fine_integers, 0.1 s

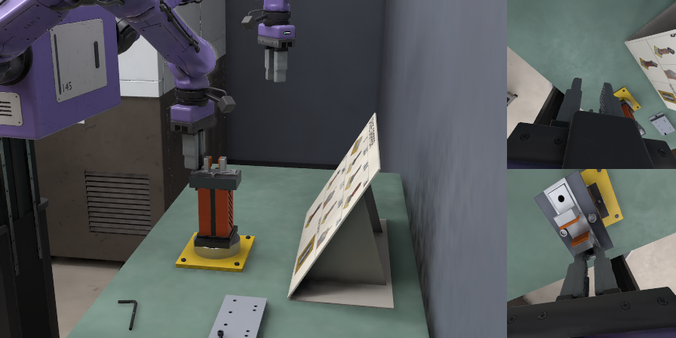R 373 6 204, 0 0 -100, -15 -99 0, 14. L 459 338 331, 0 0 -100, 72 -69 0, 28. Base. Camera 838 -1147 593, -27 91 -31, 96 28 0
37292,555,20397,-31319,2420,9,1367,45866,33807,33102,28859,12341,-46,2809,0,0,0

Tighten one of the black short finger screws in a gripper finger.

37367,-73,20370,-30807,-6175,18,1367,45866,33777,33112,28863,12343,-45,2809,10,0,0
